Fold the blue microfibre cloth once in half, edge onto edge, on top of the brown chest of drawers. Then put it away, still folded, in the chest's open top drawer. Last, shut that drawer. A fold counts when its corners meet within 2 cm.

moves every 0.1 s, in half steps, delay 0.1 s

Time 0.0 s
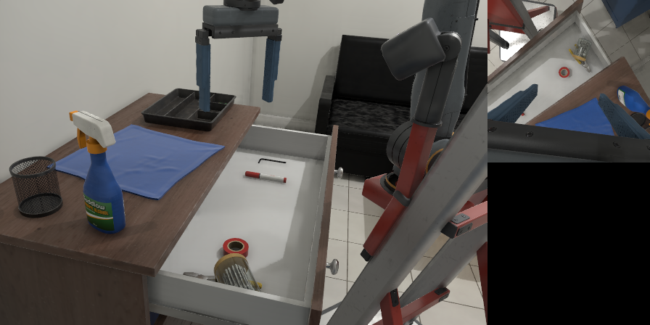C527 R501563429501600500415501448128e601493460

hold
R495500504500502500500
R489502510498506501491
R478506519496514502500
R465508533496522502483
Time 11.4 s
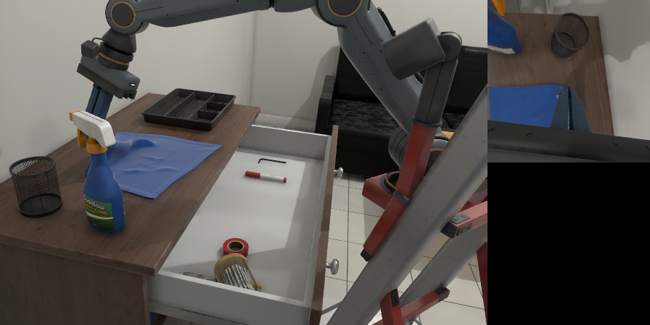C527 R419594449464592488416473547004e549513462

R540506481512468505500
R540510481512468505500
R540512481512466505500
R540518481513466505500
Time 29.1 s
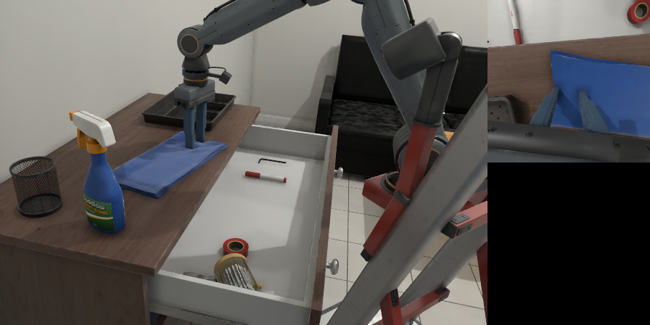C527 R472619502499600500455499411036e565504477

R502508499500500500490
R502508499499500498490
R502508499499500498490
R502508499500500500490
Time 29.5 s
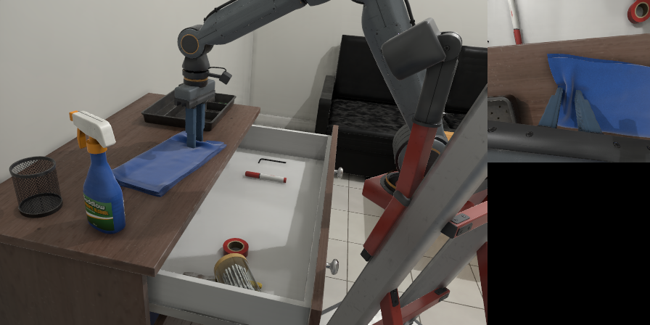C527 R472619502499600500455499411026e565504477

hold
R502508499499500498490
R502508499499500498491
R500508500499500498493
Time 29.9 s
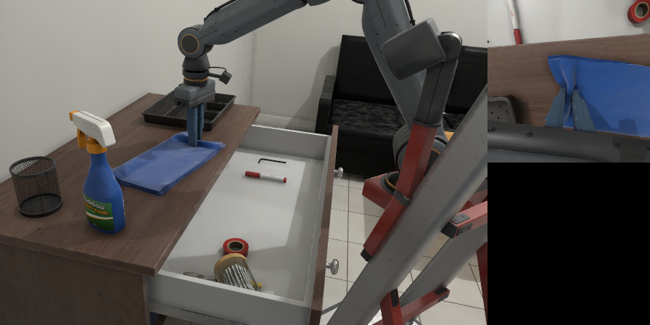C527 R472619502499600500455500411014e565504477

R500510500500500500495
R502510499500500500495
hold
hold
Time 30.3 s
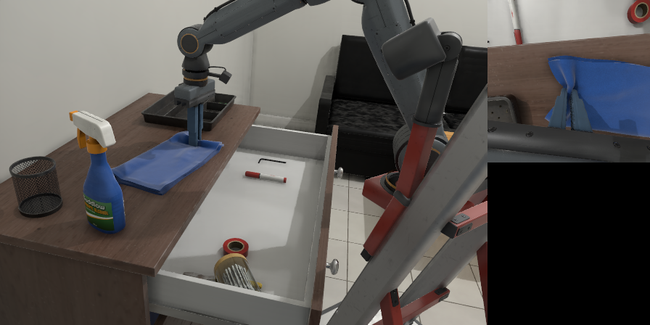C527 R472619502499600500455500411008e565504477

hold
R501508497
hold
hold
R502506499
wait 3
R502492495499498498500
R501476488499494498500
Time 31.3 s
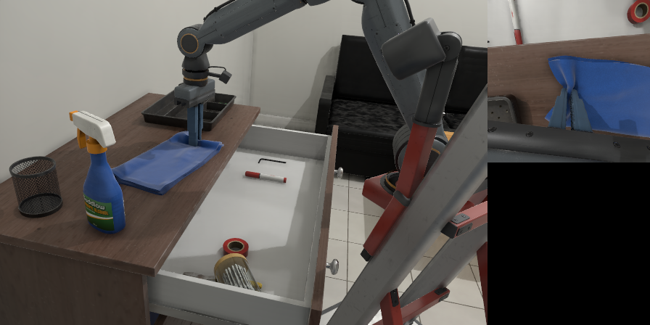C527 R472618502500600500455500411008e565504477

R498450479500488500500
R498424472500486500500
R499408467500482500500
R501404462499480498500
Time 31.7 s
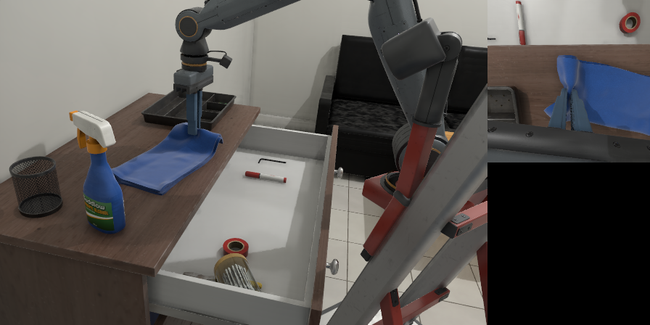C527 R472606497500600500463500407008e569502474

R504402454499482498500
R505404451499486498500
R507408445499490498500
R509412442
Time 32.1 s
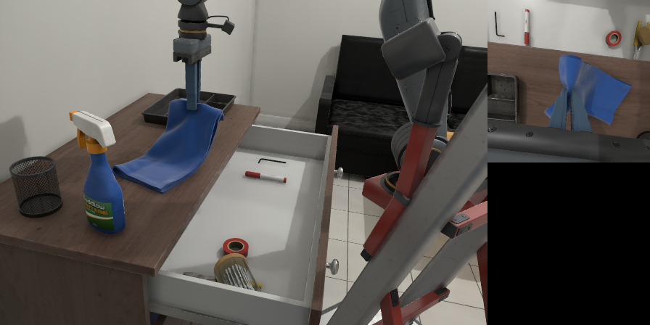C527 R473584487500600500474500403008e575499470

R514414438
R515418435
R514420433
R516420432
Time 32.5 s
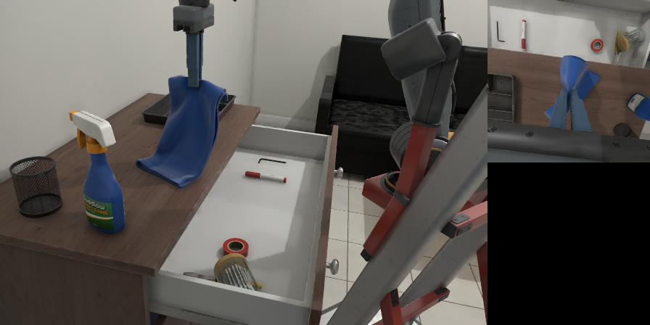C527 R476566473500600500475500403008e580497466

R525426428
R534440423
R546460417
R557480416
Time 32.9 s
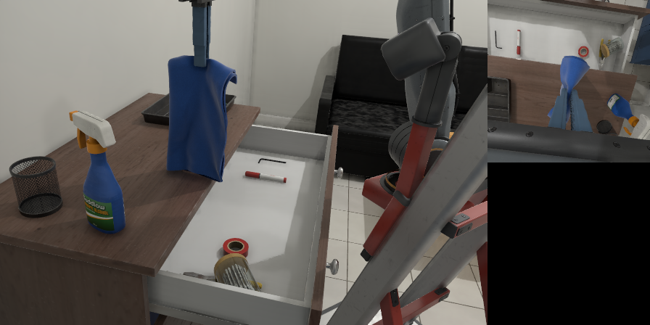C527 R482551457500600500475501403008e585496463

R565500419
R570518424
R569536431
R567550441
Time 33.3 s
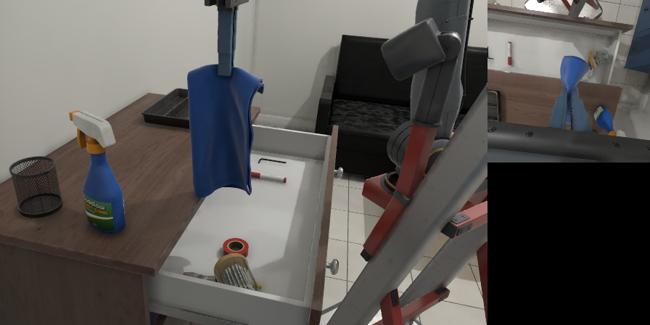C527 R496553440500600501475501403008e597493461

R556566455
R548576470
R542584482
R538588491
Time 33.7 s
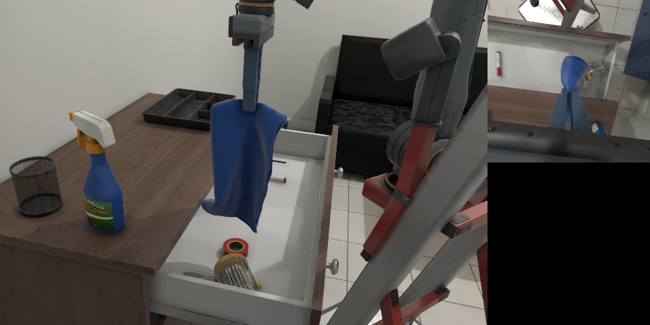C527 R509568431501600500475501403008e608492462

R532586511
R530580534
R525568557
R522558572
